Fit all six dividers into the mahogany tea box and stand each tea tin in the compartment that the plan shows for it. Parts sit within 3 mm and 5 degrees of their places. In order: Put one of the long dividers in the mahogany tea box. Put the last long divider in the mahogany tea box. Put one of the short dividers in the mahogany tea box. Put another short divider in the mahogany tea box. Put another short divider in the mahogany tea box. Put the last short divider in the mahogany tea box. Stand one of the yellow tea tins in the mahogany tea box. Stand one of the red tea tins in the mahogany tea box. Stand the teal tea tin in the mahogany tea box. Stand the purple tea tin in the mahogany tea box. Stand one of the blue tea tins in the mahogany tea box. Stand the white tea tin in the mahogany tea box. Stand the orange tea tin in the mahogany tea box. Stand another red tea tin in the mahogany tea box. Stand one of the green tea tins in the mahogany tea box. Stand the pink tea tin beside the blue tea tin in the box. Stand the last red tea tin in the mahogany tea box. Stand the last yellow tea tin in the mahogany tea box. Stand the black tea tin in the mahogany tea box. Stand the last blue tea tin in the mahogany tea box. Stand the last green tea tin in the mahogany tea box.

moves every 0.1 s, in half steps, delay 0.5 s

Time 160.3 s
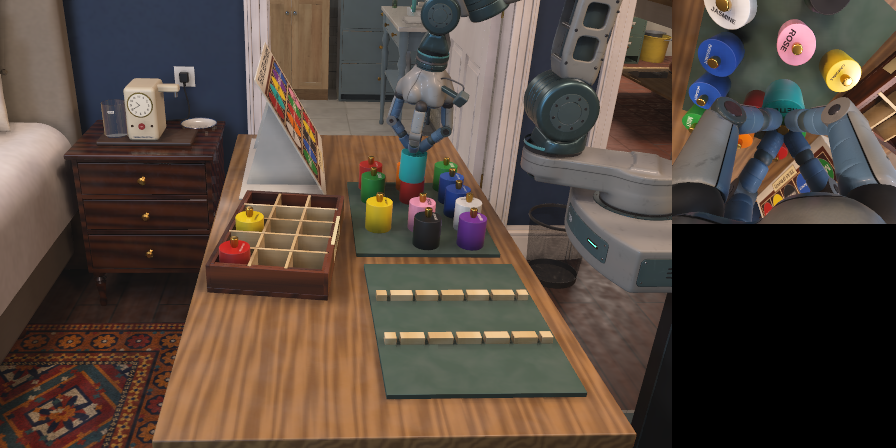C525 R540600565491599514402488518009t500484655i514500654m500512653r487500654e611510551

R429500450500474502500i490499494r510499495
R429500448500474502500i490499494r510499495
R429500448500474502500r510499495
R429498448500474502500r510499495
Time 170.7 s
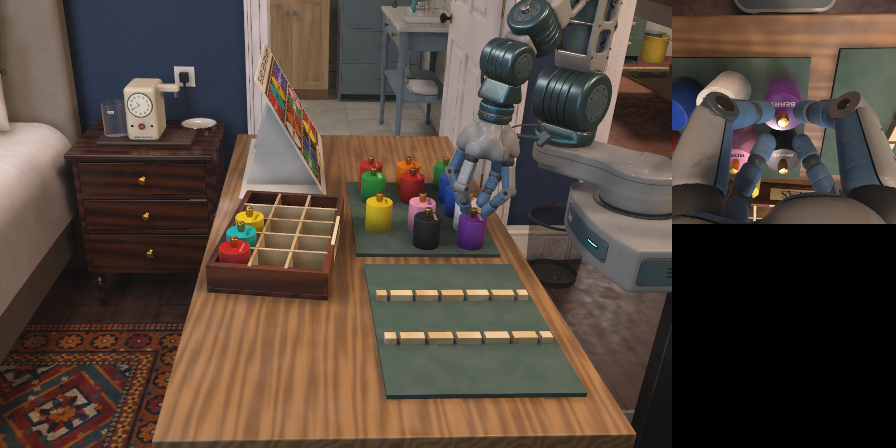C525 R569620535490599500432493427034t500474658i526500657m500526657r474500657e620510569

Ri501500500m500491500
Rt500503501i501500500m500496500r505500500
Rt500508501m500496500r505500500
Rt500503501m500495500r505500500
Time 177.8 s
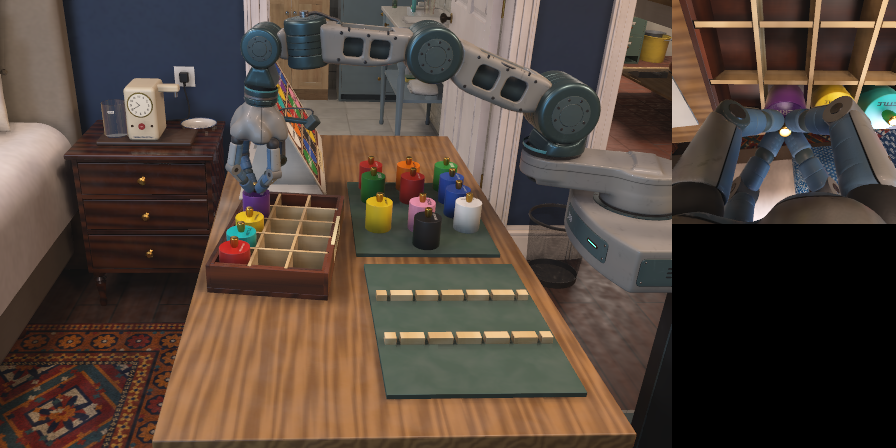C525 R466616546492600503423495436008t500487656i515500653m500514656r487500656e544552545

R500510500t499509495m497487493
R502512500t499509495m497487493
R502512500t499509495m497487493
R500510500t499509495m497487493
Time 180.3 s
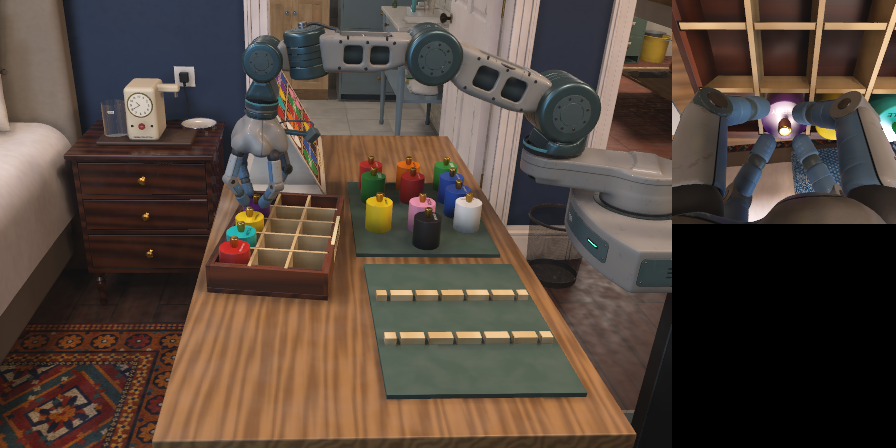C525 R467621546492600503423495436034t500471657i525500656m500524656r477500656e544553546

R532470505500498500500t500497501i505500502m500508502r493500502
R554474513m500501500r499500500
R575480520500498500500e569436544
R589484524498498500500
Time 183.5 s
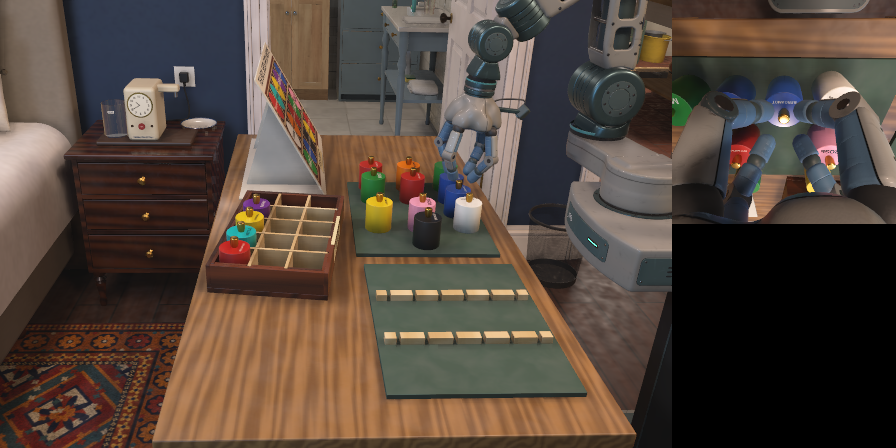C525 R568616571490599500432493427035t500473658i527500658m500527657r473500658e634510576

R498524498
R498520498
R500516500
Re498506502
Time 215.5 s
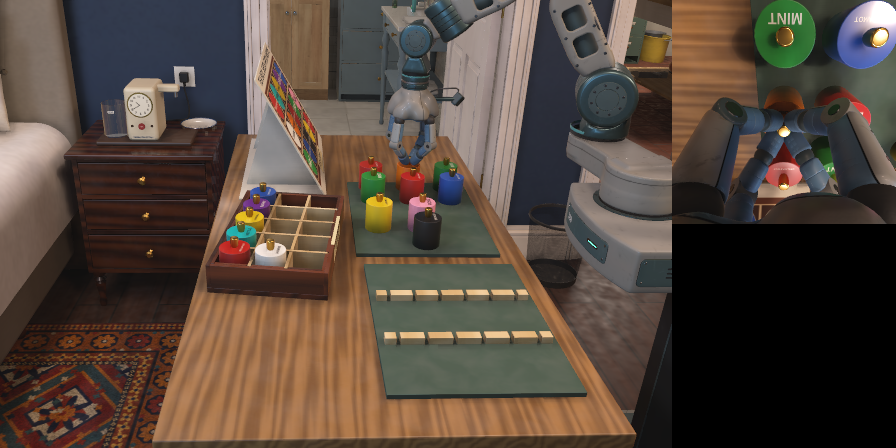C525 R546622605500600500432500427009t500485655i514500654m500513654r487500655e605519587

R500434498
R498432496
R488440484500502498500
R479452468
R467472449
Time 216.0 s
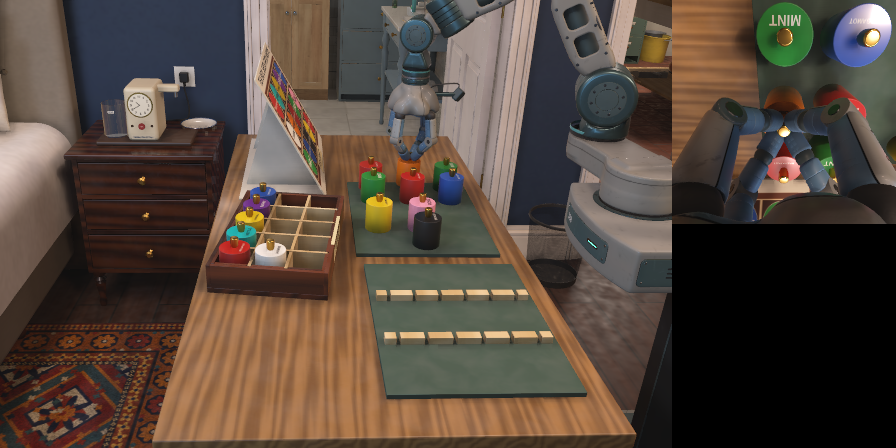C525 R546616605500600500432500427009t500485655i514500654m500513654r487500655e608517586

R456486435500502500500
R452496425
R448500423500504500500
R448500423
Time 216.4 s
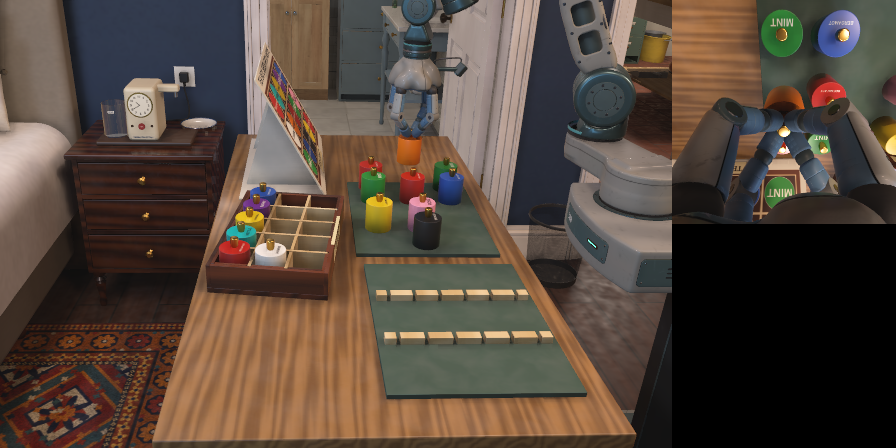C525 R544602602500600500431500428009t500485655i514500654m500513654r487500655e610515583

R450500423500502500500
R452500423500502500500
R452500425500504500500e453516473
R450500425
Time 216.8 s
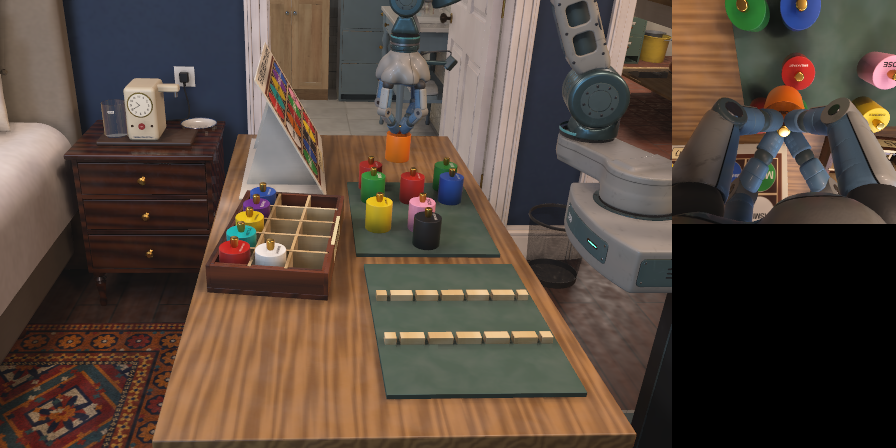C525 R535600589500600500430500428009t500485655i514500654m500513654r487500655e602516578

R450500425498502500500
R448500423498502500500
R448500421500502500500
R452500423500504502500
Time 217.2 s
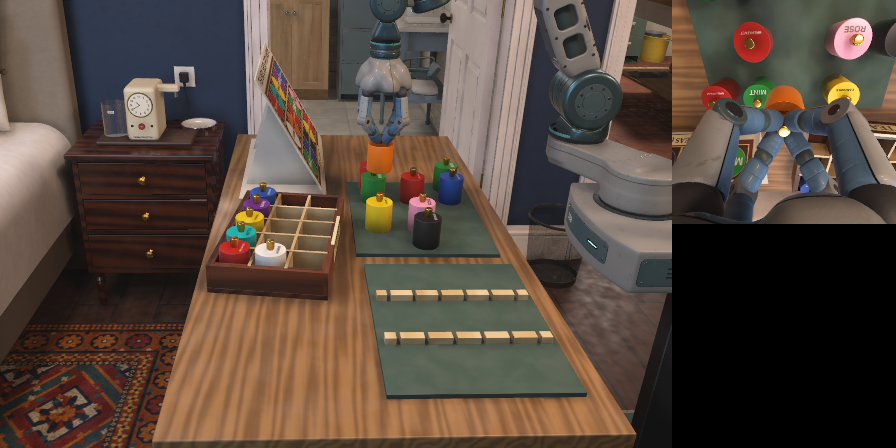C525 R524600572501600501429501430009t500485655i514500654m500513654r487500655e592518571

R452500423
R452500425500502500500
R450500425500502500500
R448500421500504500500
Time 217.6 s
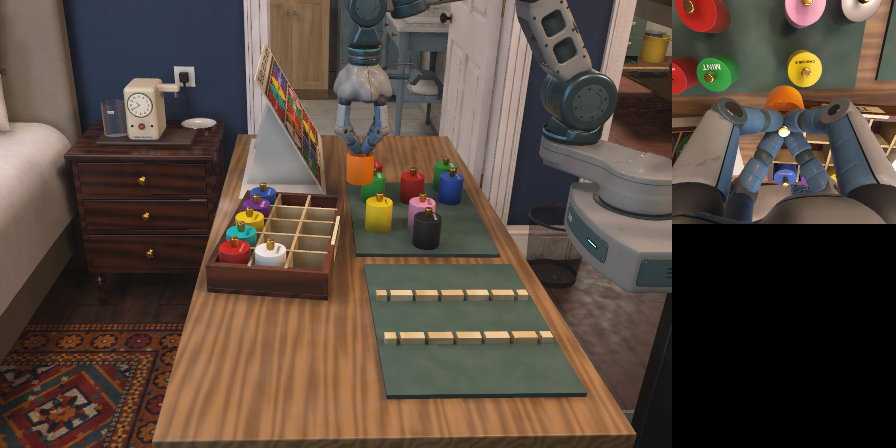C525 R513600556501600500427501431009t500485655i514500654m500513654r487500655e581522563

R450502421
R450510423500502502500
R452518427500502502500
R454528437500504500500r512501493
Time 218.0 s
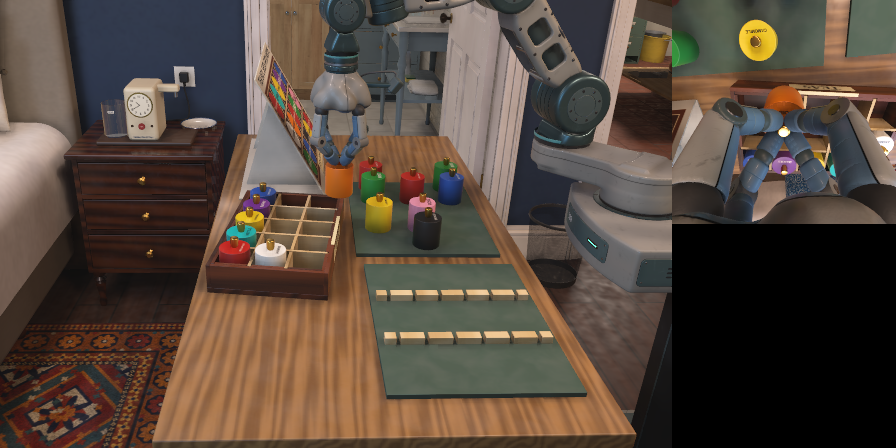C525 R503600540502600500426501433009t500485655i514500654m500513654r487500655e570526553

R459536449500504500500r512501493
R459532469r512501493
R460520487i489501495m500490495
R464512497i489501495
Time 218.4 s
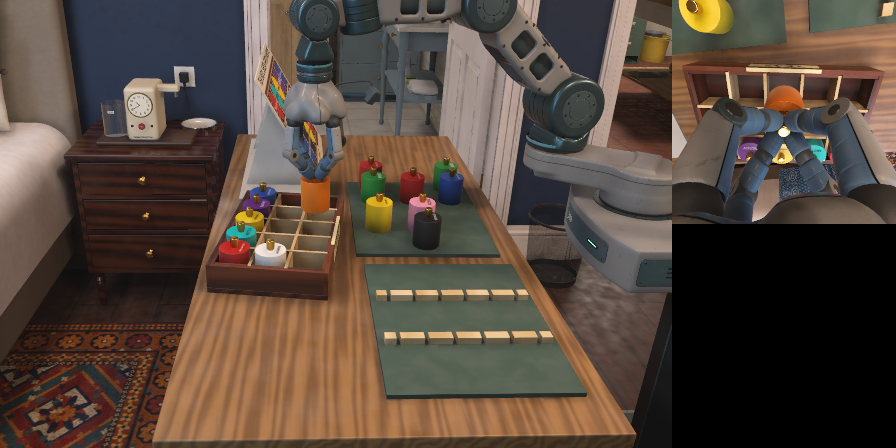C525 R491602521502600500424501435009t500485655i514500654m500513654r487500655e559534541

R472506501i489501495
R486502500i489501494r512501493
Ri489501494r512501493
Ri489501494r512501493
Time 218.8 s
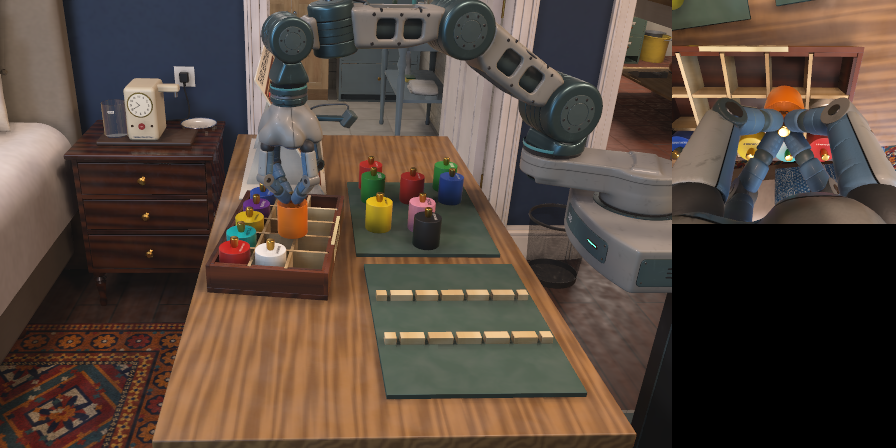C525 R483608514502600500423502436009t500486655i514500654m500513654r487500654e550543533

Ri489501494r512501493
Ri489501494r512501493
Ri489501494r512501493
Ri489501494r512501493
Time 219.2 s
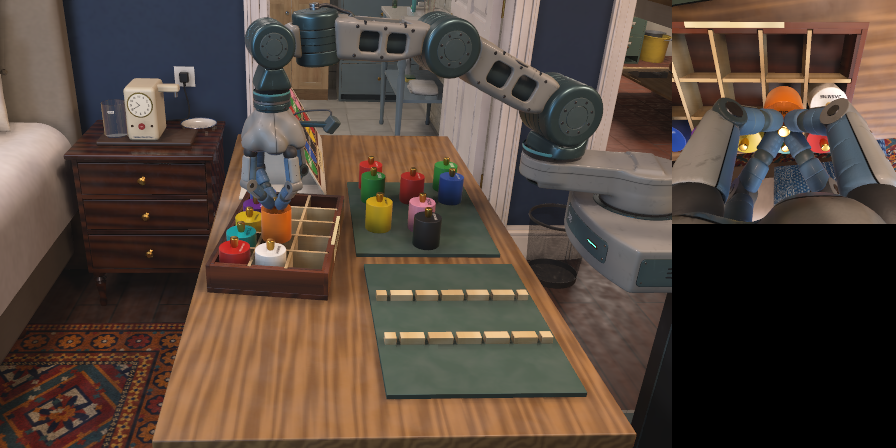C525 R478610514502600500423502436009t500485655i514500654m500513654r487500654e547547531

R502500500500500502500i489501494r512501493e502502508
R504502500i489501494r512501493
R502504500498500502500i489501494r512501493
R500508498i489501494r512501493
R500510500i489501494
R502510502i489501494r512501494
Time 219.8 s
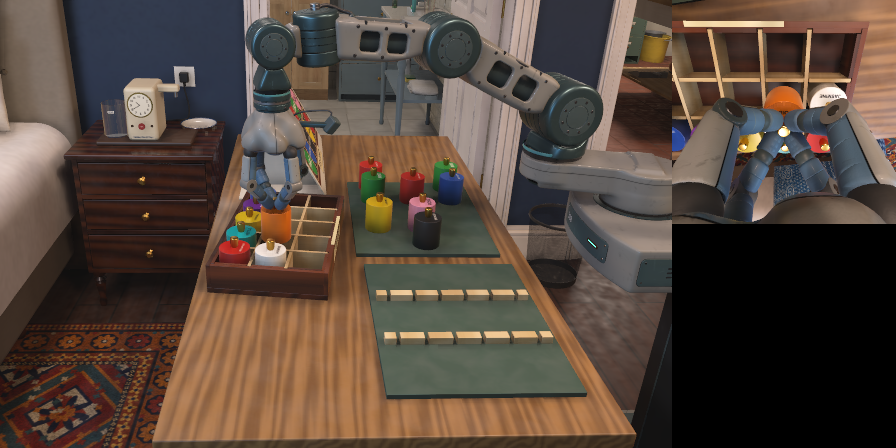C525 R478610514502600500423501436009t500485655i514500654m500513654r487500654e547547532

R500510500i489501494r512501494
R500510500i489501494r512501494
R500510500i489501494r512501493
R500510502i489501494r512501493
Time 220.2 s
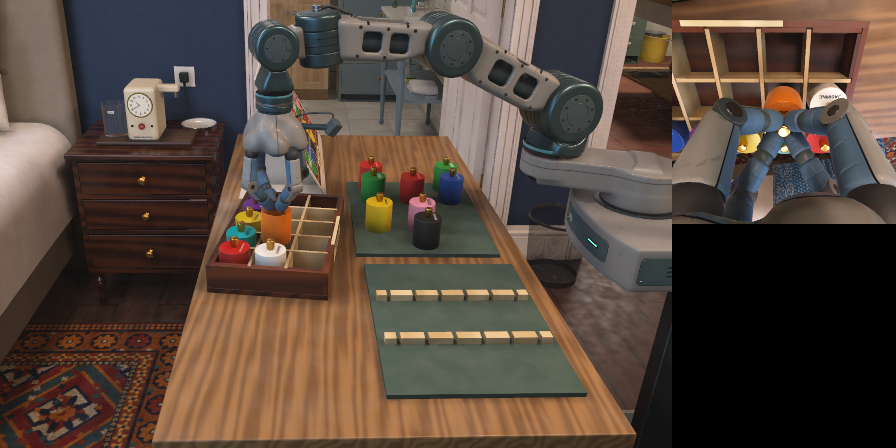C525 R478611514500600500423500436009t500485655i514500654m500513654r487500654e548547533

R500510500i489501494r512501493
R500510500i489501494r512501493
R500510500i489501494r512501493
R500510500i489501494r512501493
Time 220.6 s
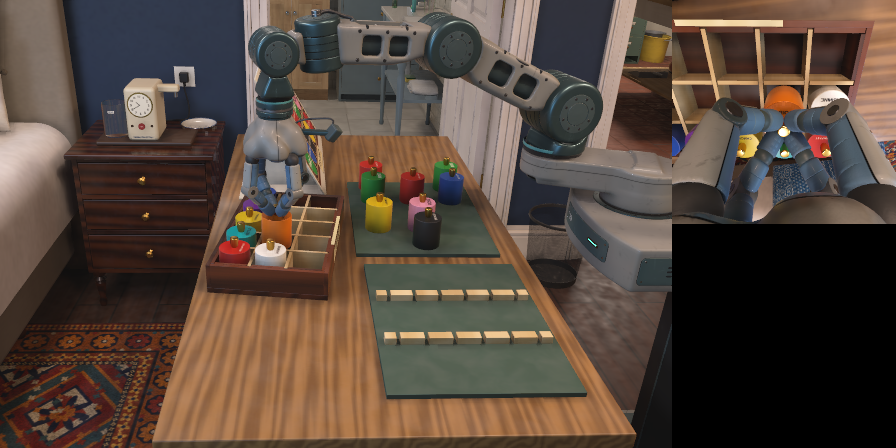C525 R478613514500600500423500436009t500485655i514500654m500513654r487500655e548547534

R500510500i489501494r512501493
R500510500i489501494r512501493
R500510500i489501494r512501493
R500510500i489501494r512501493
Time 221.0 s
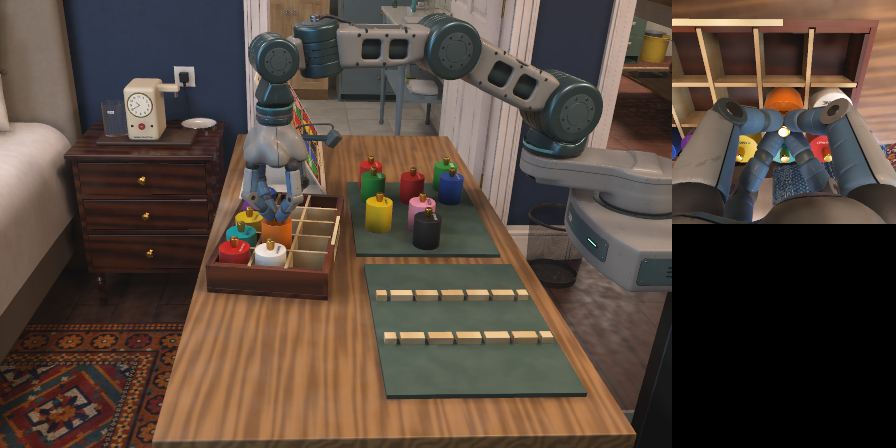C525 R478616514500600500423500436009t500485655i514500654m500513654r487500655e548548534

R502510500i489501494r512501493
R502510500i489501494r512501493
R500510500i489501494r512501493
R500510500i489501494r512501493
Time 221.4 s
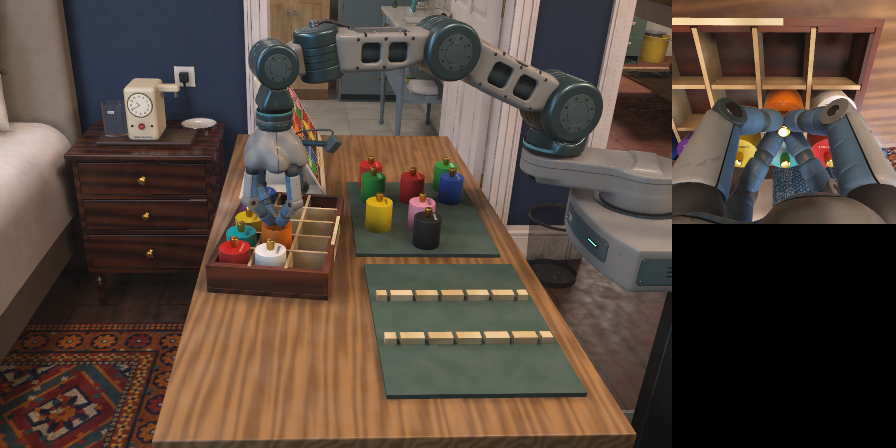C525 R478618514500600500423500436009t500485655i514500654m500513654r487500655e547548534

R500506500i489501494r512501493
Ri489501494r512501493
Ri489501494r512501493
R500500500i489501494r512501493
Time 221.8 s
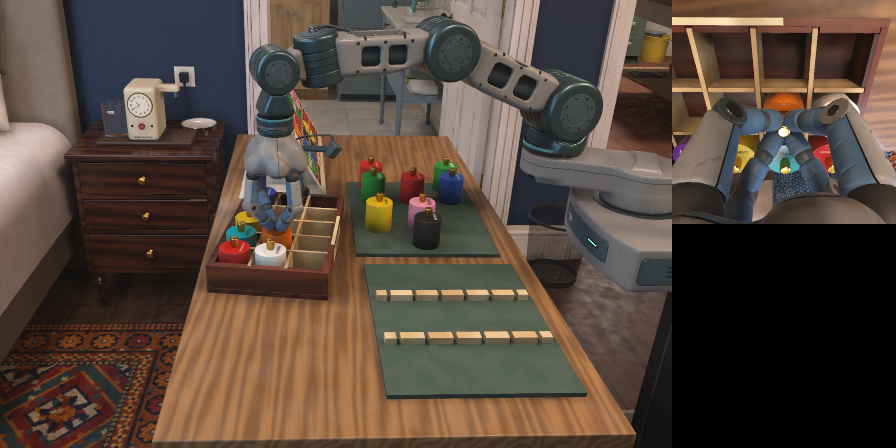C525 R479620514500600500423500436009t500485655i514500654m500513654r487500655e547549534

Rt500503498i491501495m500492496r509501495
Rt500501500i497500499m500497499r503500499
Rt500499500i501500500m500501500r499500500
Rt500497500i503500500m500503500r497500500
Rt500495500i505500500m500505500r495500500
Rt500491501i509500501m500509501r490500501
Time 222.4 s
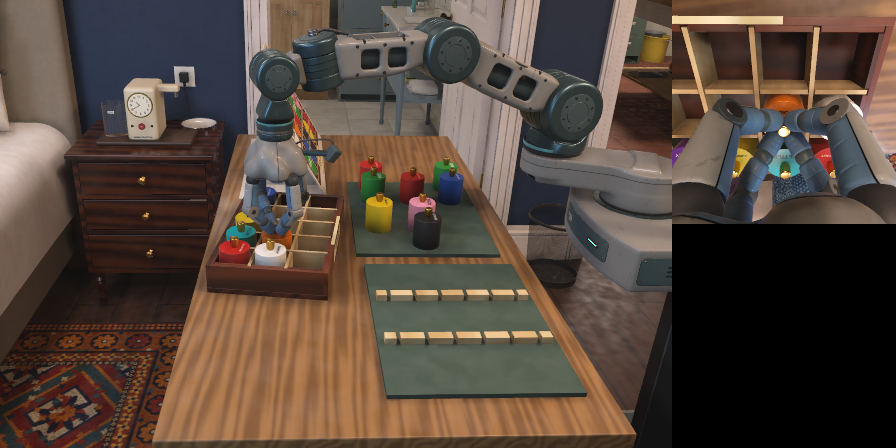C525 R478621514500600500423500436010t500485655i514500655m500514655r486500655e547549534

Rt500492502i509500502m500509502r491500502
Ri507500502m500507502r493500502
Rt500497502m500504502
Ri502500501m500503501r498500501
R500498500
R500494500
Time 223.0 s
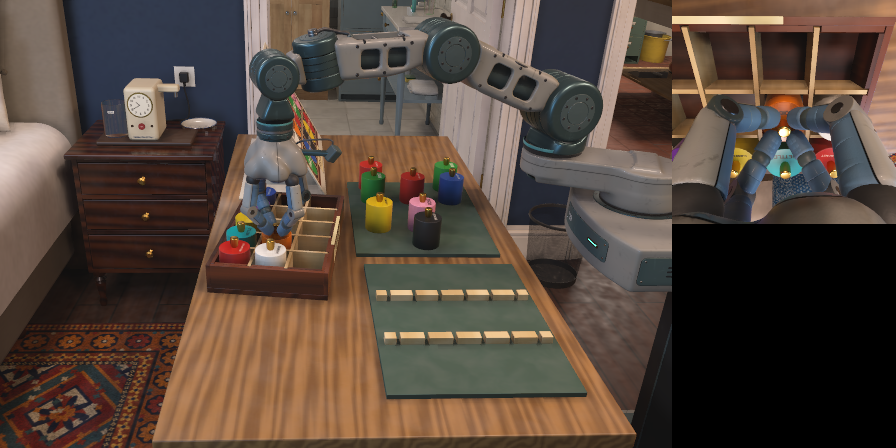C525 R478622514500600500423500436023t500478655i521500655m500520655r479500656e547549534

R500492500r499500500
R500486500i501500500
R500480502
R504472506
R512468514
